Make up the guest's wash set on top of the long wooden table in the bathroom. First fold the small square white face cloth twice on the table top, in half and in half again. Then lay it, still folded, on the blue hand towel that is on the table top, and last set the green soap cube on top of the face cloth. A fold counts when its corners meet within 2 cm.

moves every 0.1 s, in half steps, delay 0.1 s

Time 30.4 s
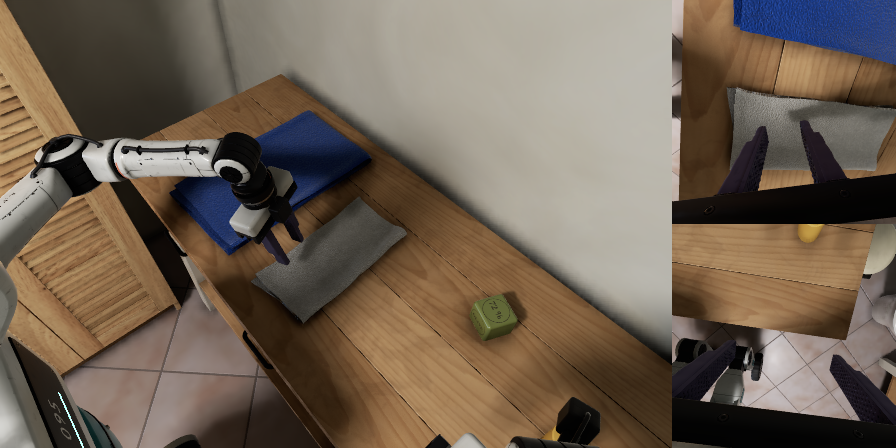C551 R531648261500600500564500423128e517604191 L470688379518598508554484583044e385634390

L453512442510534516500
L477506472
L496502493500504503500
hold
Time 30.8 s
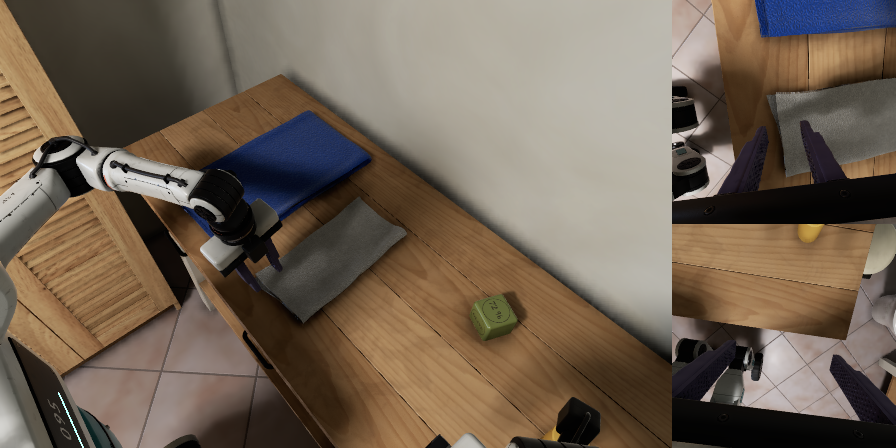C551 R531648261500600500564500423128e517604191 L462690369511599511570484569044e385634390

hold
hold
L503522500
L504542501
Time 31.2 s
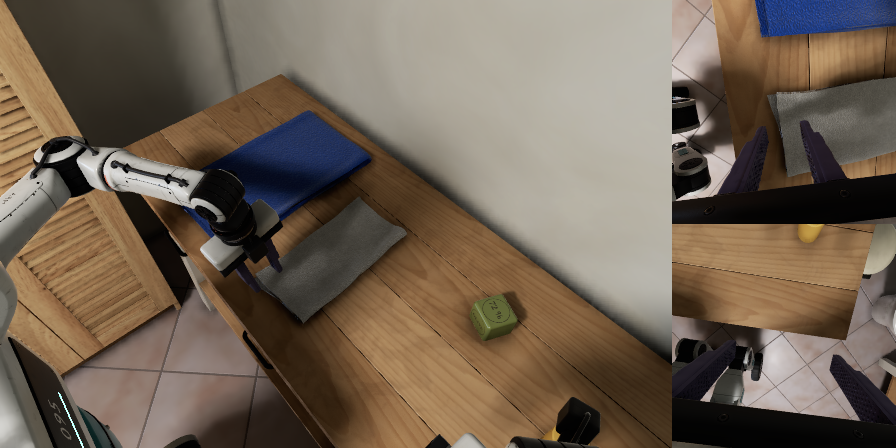C551 R531648261500600500564500423128e517604191 L462691369511599511570484569044e385635390

L504548504
L503540503500498500500
L503532500
L501524501
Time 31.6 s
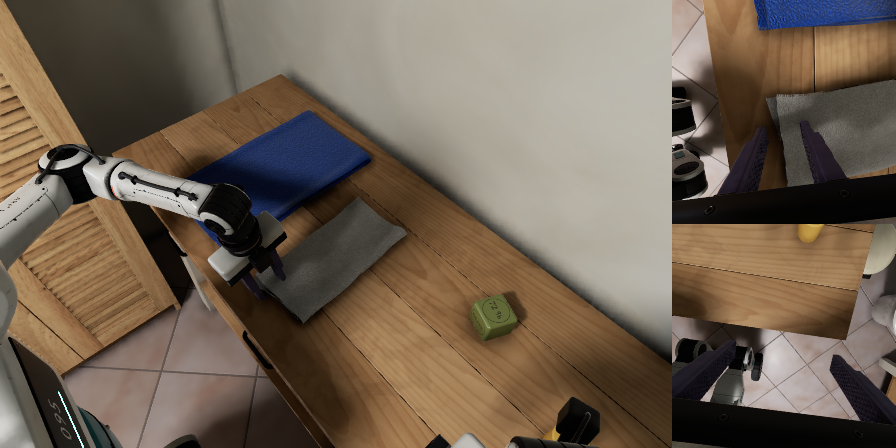C551 R531648261500600500564500423128e517604191 L463700370510599511570485570044e385639389

L503514503
L504504504500500500489
L506504506
L508504508501500499477
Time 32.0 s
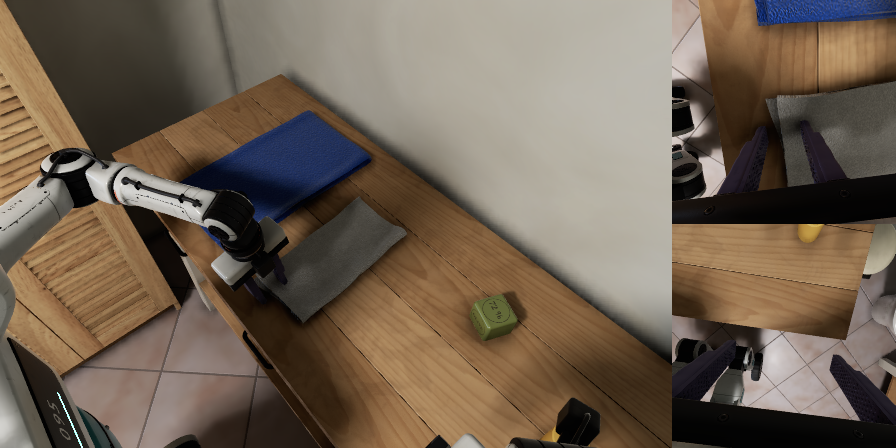C551 R531648261500600500564500423128e517604191 L463702370510599510570486570045e386640389

L510504510
L506502506500500500490
L507504507
L507504507500500500494
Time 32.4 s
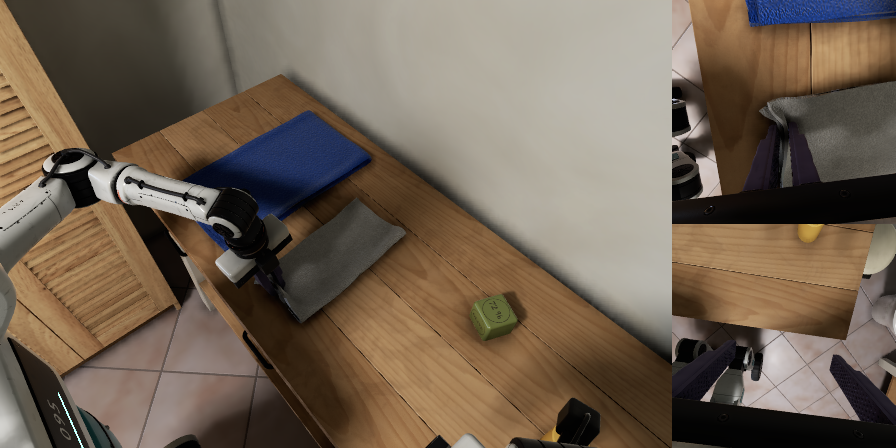C551 R531648261500600500564500423128e517604191 L465703372511599511570485570013e387640389

L506504506500500500494
L501508504
hold
L500508503
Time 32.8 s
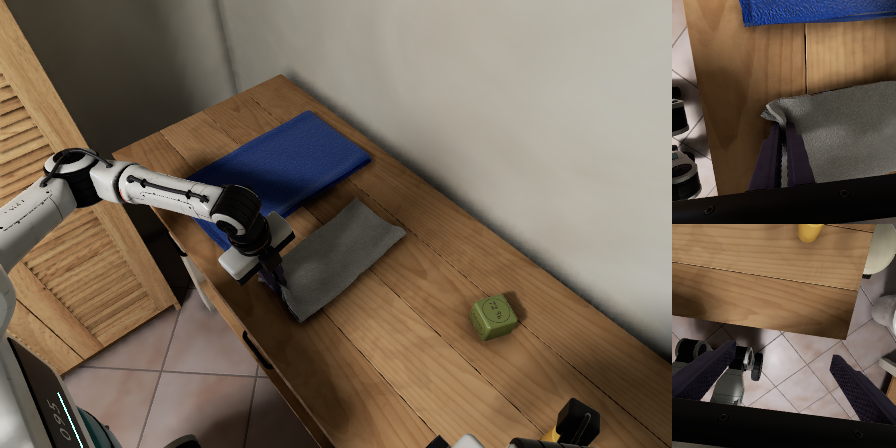C551 R531648261500600500564500423128e517604191 L466702372511599511570485570007e387640388

L501496504
L504480507
L506470508
L506466506e506478503
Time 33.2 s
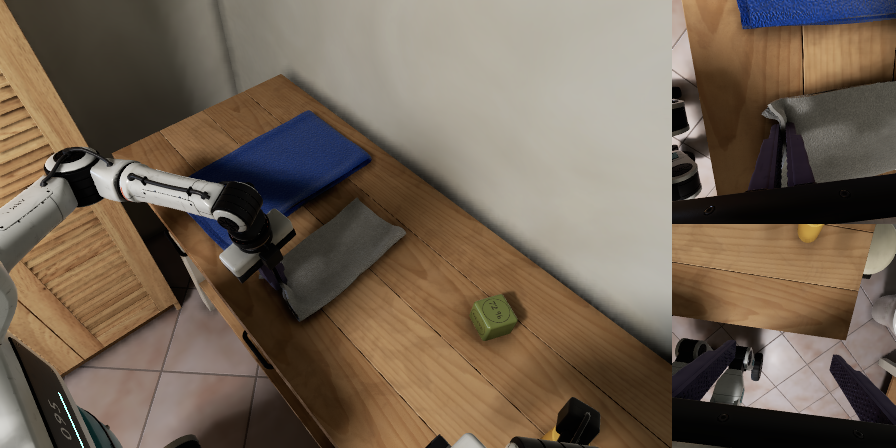C551 R531648261500600500564500423128e517604191 L466699374511599511570485570007e388638389

L504478504
L501494501
hold
hold
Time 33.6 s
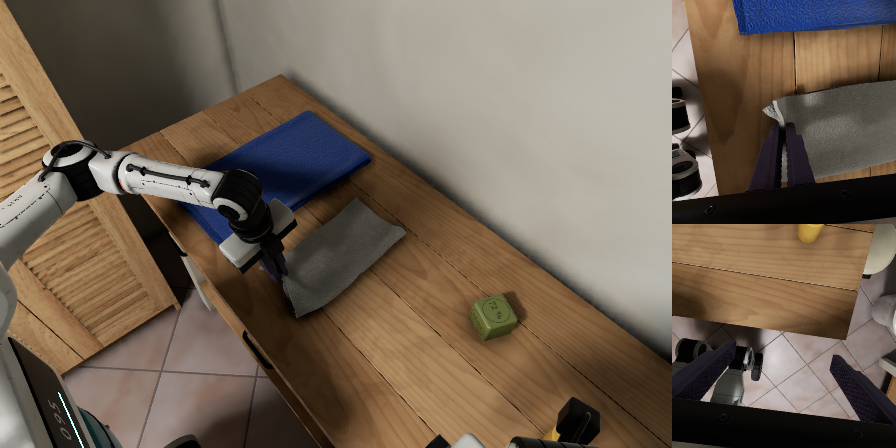C551 R531648261500600500564500423128e517604191 L467696374511599511570485570007e388636389

L516462516503500497500
L531426531506500494500
L542416540507500493500
L548426545507500493500
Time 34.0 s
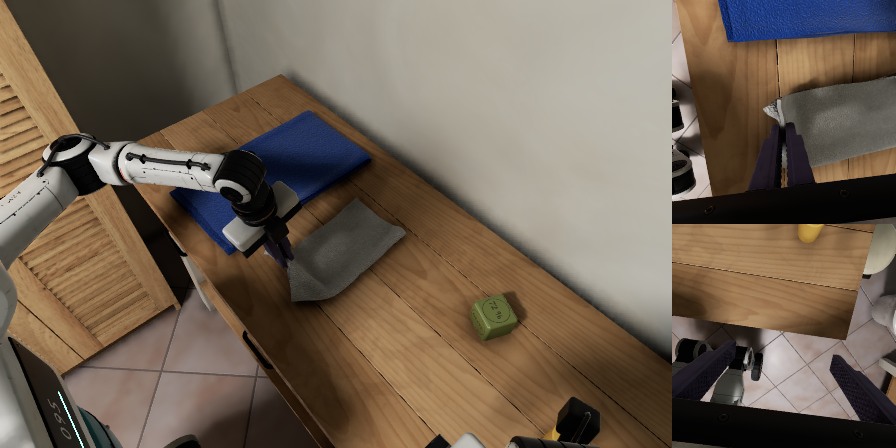C551 R531648261500600500564500423128e517604191 L473683380514598514569480569007e392631389

L556438554508500492500
L561450561510500490500
L566470567510500490500
L572492569511500489500
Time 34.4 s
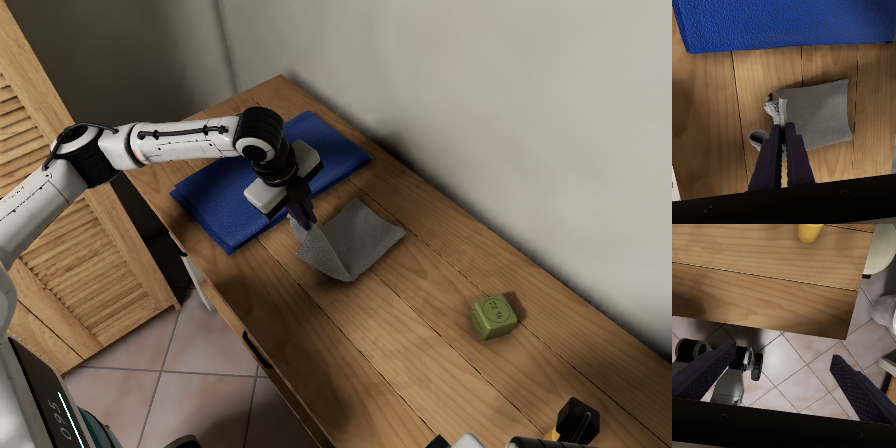C551 R531648261500600500564500423128e517604191 L486672393520596520568472568007e400625386

L571518568511500489500e535496484
L564538564510500490500e534508483
L551546551508500492500
L538548535507500493500
